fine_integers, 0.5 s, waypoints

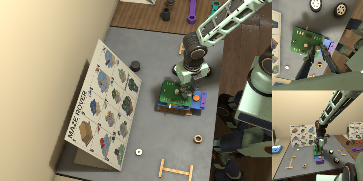R 293 147 114, 0 0 -100, -71 -70 0, 24. Base. Camera 148 756 1140, 28 -44 -85, -90 -42 -8
29316,14738,11430,28958,-12079,54,2399,0,0,0

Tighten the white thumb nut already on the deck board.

29299,14788,11430,21566,-22757,12,1981,-17,-3,0
